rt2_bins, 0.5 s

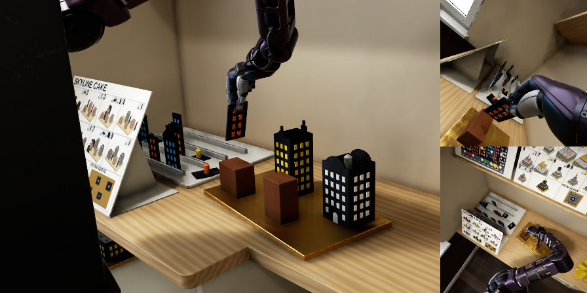R 194 -518 231, 27 2 -96, 96 7 27, 0, tips 12 34 105, 20 46 106, 5 46 106, -8 34 50, -18 34 45. Base. Camera -756 -21 486, 86 -40 -31, -45 -89 -8

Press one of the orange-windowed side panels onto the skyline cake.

0 131 129 128 128 128 128 255 128 128 128 128 128 128 128 128 128 128 128 128 128 128 128 107 124 124
